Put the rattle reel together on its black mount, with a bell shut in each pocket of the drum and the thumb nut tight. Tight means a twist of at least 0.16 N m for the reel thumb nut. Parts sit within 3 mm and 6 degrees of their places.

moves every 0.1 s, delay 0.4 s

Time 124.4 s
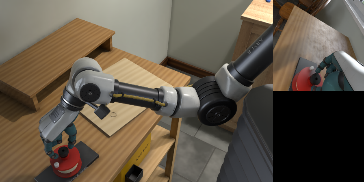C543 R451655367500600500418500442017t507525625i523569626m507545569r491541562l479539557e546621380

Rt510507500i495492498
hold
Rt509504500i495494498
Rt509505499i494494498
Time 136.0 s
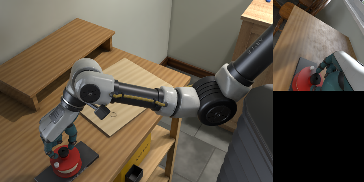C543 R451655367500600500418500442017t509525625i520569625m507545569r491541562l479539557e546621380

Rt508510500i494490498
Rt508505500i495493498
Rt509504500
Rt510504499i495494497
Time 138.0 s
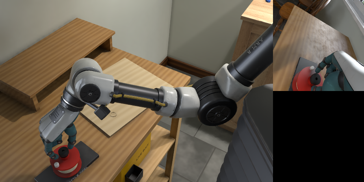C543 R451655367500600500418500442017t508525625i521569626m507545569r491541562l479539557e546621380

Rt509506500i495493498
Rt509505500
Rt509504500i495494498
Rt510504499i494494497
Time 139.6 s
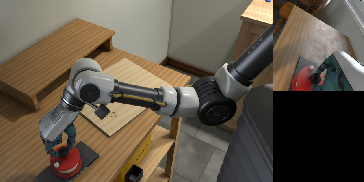C543 R451655367500600500419500442015t514526625i515567626m507545569r491541562l479539557e546621380

Rt494509499i507492499
Rt502510500i499491499
Rt508511500i494490498
Rt510507500
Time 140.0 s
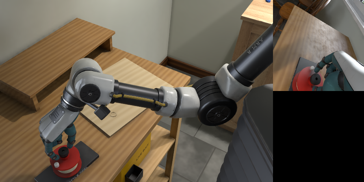C543 R451655367500600500418500442014t502527625i527567626m507545569r491541562l479539557e546621380

hold
Rt509504500i496494498
Rt509505499i494494498
Rt510505499i493494498
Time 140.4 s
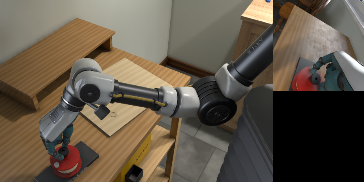C543 R451655367500600500418500442001t500536625i529559625m507545569r491541562l479539557e546621380

Rt511506498i493494497
Rt511507498i494493497
Rt511508497i495493497
Rt510509497i496492497
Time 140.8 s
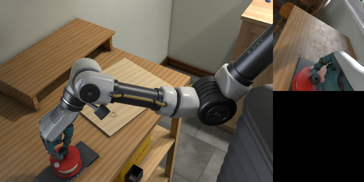C543 R451655367500600500419500442004t503533625i527561626m507545569r491541562l479539557e546621380

Rt505500500i496501500
Rt503498500i498503500
Rt501496500i499505500
Rt499497500i502504500
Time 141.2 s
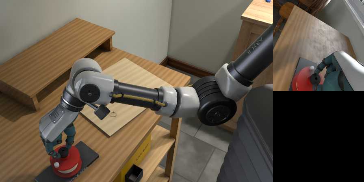C543 R451655367500600500419500442011t511529625i518564625m507545569r491541562l479539557e546621380

R501499499t492499500i507501500
Rt487503500i513497500
Rt485507500i514493500
Rt490509500i509492500
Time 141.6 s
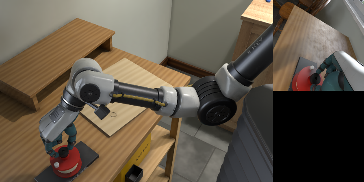C543 R451655367500600500418500442016t514525625i515568625m507545569r491541562l479539557e546621380

Rt499510499i502491499
Rt506511499i496490498
Rt509511499i494490497
Rt509505500i495493498
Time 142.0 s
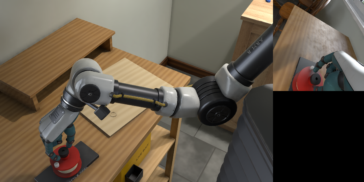C543 R451656367500600500418500442012t500528625i530565626m507545569r491541562l479539557e546621380

Ri495494498
Rt510504500i495494498
Rt510505499i494494497
Rt511505498i494494497
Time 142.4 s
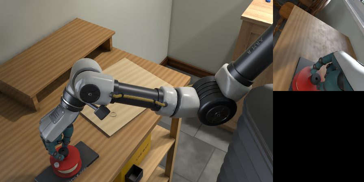C543 R451656367500600500418500442001t500536624i529559625m507545569r491541562l479539557e546621380

Rt511506498i493494497
Rt511507498i493493498
Rt510509498
Rt509510498i497491498
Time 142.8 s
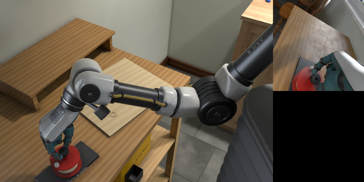C543 R451656367500600500419500442006t504532625i525562626m507545569r491541562l479539557e546621380

Rt503499500i497502500
Rt502496499i499505499
Rt500495499
Rt496497500i505503500
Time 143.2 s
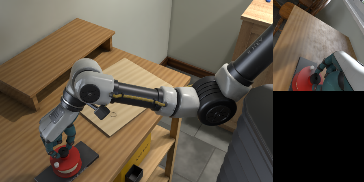C543 R451656367500600500419500442011t512529625i517565626m507545569r491541562l479539557e546621380

Rt489501500i511499500
Rt485506500i514494500
Rt487508500i512492500
Rt495509500i505492500
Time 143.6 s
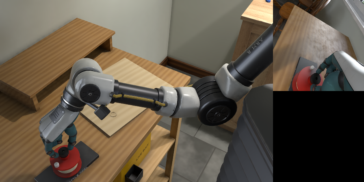C543 R451656367500600500418500442017t514525625i516569625m507545569r491541562l479539557e546621380

Rt503511500i498491499
Rt509512499i494489497
Rt509507500i494492498
Rt509505500i495493498
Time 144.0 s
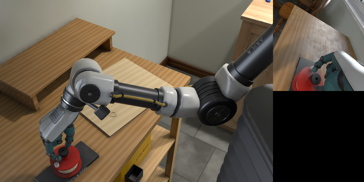C543 R451656367500600500418500442011t499528625i530565625m507545569r491541562l479539557e546621380

Ri495494498
Rt510505499i495494497
Rt510506498i494494497
Rt511506498i493493497
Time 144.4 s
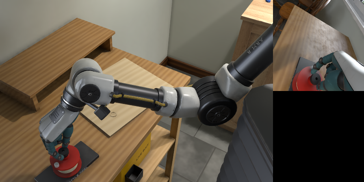C543 R451656367500600500418500442002t501535625i528560626m507545569r491541562l479539557e546621380

Rt511507497i493493497
Rt510508497i494492497
Rt509510497
Rt504499500i497501500
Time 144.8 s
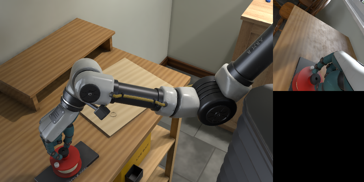C543 R451656367500600500419500442007t505532625i524563626m507545569r491541562l479539557e546621380

Rt502497500i499504500
Rt501496500i499505500
Rt498497500i503504500
Rt491500500i508500500
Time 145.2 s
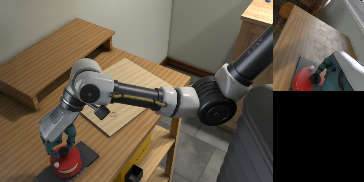C543 R451656367500600500419500442011t513528625i516565625m507545569r491541562l479539557e546621380

Rt486504500i514496500
Rt485508500i514492500
Rt492508500i508492500
Rt500509500i500491499
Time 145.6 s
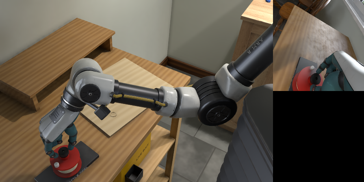C543 R451656367500600500418500442017t513525625i517570625m507545569r491541562l479539557e546621380

Rt507511500i495490498
Rt509511499i494490497
Rt509506500i495493498
Ri495494498
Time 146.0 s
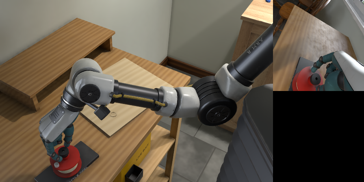C543 R451656367500600500418500442007t498531625i531562625m507545569r491541562l479539557e546621380

Rt510504499i495494497
Rt511505498i494494497
Rt511505498i493494497
Rt511506498i493493497
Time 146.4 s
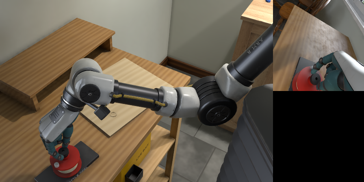C543 R451656367500600500418500442002t501535625i528560626m507545569r491541562l479539557e546621380

Rt511507498i494492497
Rt510509498i495491498
Ri497491498
Rt503498500i498502500
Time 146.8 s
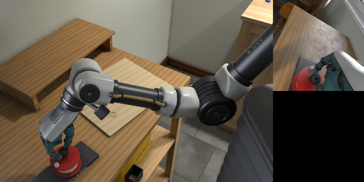C543 R451656367500600500419500442008t506531625i522563625m507545569r491541562l479539557e546621380

Rt501495500i499505500
Rt499495500i501505500
Rt494498500i506502500
Rt488503500i512498500
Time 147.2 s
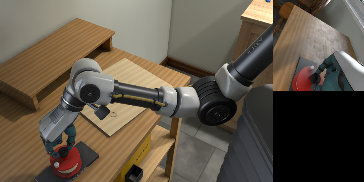C543 R451656367500600500419500442011t514529625i515565626m507545569r491541562l479539557e546621380

Rt485507500i515493500
Rt489509499i511492499
Rt497509499i504492499
Rt505510499i497491498
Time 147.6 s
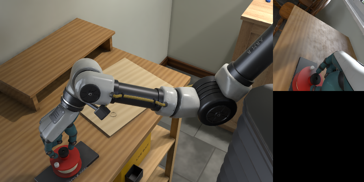C543 R451656367500600500418500442018t511524625i519569626m507545569r491541562l479539557e546621380

Rt508510500i493490498
Rt509506500
Ri495493498
Rt509505500i495494498
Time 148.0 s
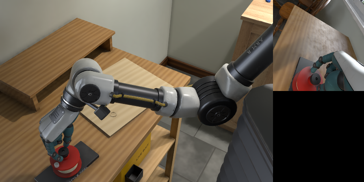C543 R451656367500600500418500442004t499534625i531560625m507545569r491541562l479539557e546621380

Rt510505499i495494497
Rt511505498i494494497
Rt512506498i494493497
Rt512507498i494493497
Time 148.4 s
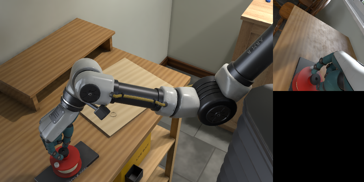C543 R451655367500600500418500442003t501534625i527560626m507545569r491541562l479539557e546621380

Rt511508498i494492497
hold
Rt504499500i497501500
Rt502496499i499504500
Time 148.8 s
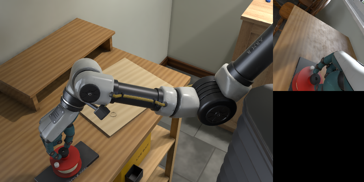C543 R451656367500600500419500442008t507530625i521564626m507545569r491541562l479539557e546621380

Rt501495500i500505500
Rt497497500i504503500
Rt490500500i510500500
Rt485505500i514495500
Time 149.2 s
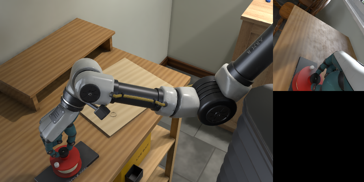C543 R451656367500600500418500442012t513528625i515566625m507545569r491541562l479539557e546621380

Rt486508500i513492500
Rt493509500i506492500
Rt502510500i499491499
Rt508512500i494490498
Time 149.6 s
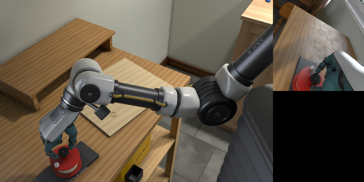C543 R451656367500600500418500442017t508525625i522569625m507545569r491541562l479539557e546621380

Rt510507500
Ri495493498
Rt509505499
Rt509505499i494494497
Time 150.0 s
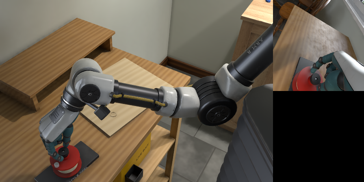C543 R451656367500600500418500442003t500534625i530560625m507545569r491541562l479539557e546621380

Rt510505498i494494497
Rt511506498i493494497
Rt512507498i494493497
Rt512507498i494493497
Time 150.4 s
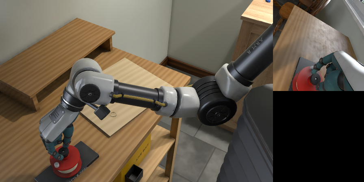C543 R451656367500600500418500442004t502534625i528560626m507545569r491541562l479539557e546621380

Rt512508498i495492497
Rt509498501i496501500
Rt508496501i498503500
Rt506494500i499505500
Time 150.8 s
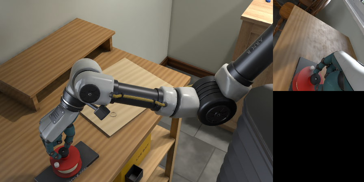C543 R451656367500600500419500442008t506531624i520564625m507545569r491541562l479539557e546621380

Rt501496500i502504500
R501499499t493499500i508501500
Rt487503500i513497500
Rt485507500i514493500
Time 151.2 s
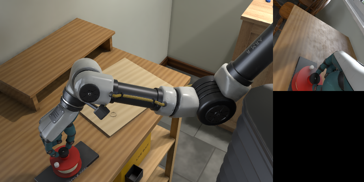C543 R451656367500600500419500442013t513527625i515567625m507545569r491541562l479539557e546621380

Rt490508500i509492500
R501498499t498509499i501491499
Rt506511499i496490498
Rt509511499i494490497
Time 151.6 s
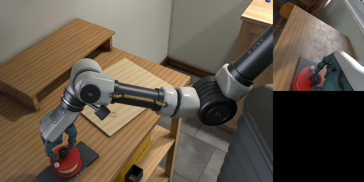C543 R451656367500600500418500442015t505526625i525568625m507545569r491541562l479539557e546621380

Rt509505500i495493498
Ri495494498
Rt509505500i495494498
Rt510505499i494494498
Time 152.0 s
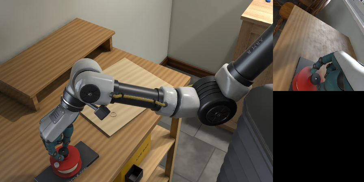C543 R451656367500600500418500442001t500535625i529559625m507545569r491541562l479539557e546621380

Rt512505499i494494498
Rt513505498i493494497
Rt514506498i494494497
Rt514507498i494492497
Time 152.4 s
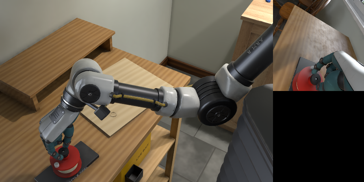C543 R451656367500600500419500442003t501534625i526561626m507545569r491541562l479539557e546621380

Ri496492498
Rt508496501i496503500
Rt507492501i499506500
Rt505492501
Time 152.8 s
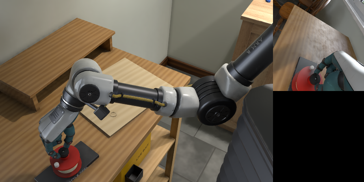C543 R450656367500600500419500442007t506532624i518564625m507545569r491541562l479539557e546621380

Rt497496500i505503500
Rt489501500i511499500
Rt485506500i515494500
Rt487508500i512493500
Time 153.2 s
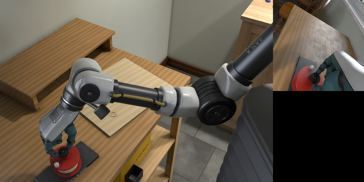C543 R451656367500600500419500442016t514525625i515568625m507545569r491541562l479539557e546621380

Rt495509500i505492500
Rt504511500i498491499
Rt509512499i494489497
Rt509507500i494492498
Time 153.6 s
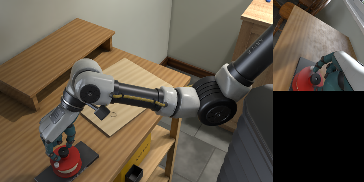C543 R451656367500600500418500442011t499528625i530565626m507545569r491541562l479539557e546621380

Rt508505500
Rt509504500i495494498
Rt510505499i495494497
Rt511505499i494494497
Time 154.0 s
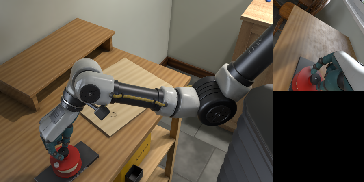C543 R451656367500600500418500442001t501535625i529559625m507545569r491541562l479539557e546621380

Rt512505498i493494497
Rt513505498i493494497
Rt514506498i494493497
Rt513507499i496492498
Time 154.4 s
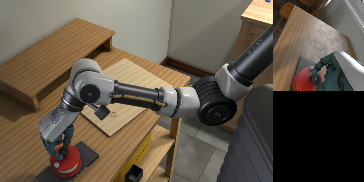C543 R451656367500600500419500442004t502534625i525561625m507545569r491541562l479539557e546621380

Rt509507499
Rt508501500i499497499
Rt506494501i499504500
Rt506492501i499506500
